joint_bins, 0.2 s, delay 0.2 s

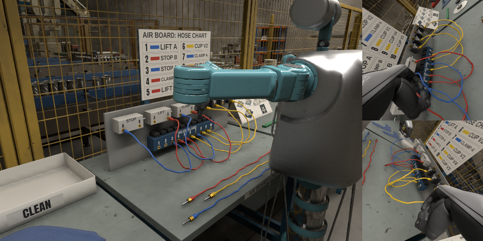R joints 91 88 -85 125 96 -55 -10, 392 -316 234, 1 -1 -100, 71 70 0, 0, tips 18 37 105, 19 56 107, 6 43 73. L joints 102 70 -97 138 63 -60 26, 409 221 234, 18 18 -97, -72 70 0, 0, tips 18 -37 105, 19 -57 106, 6 -43 73. Torso joints 380. Base. Camera -261 985 541, 68 -67 -30, -70 -71 0

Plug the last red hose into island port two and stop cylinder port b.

126 144 129 145 110 128 160 0 128 129 128 128 128 128 128 128 129 125 162 132 129 137 132 121 0 127 128 129 128 128 129 128 128 128 128 128 128 128
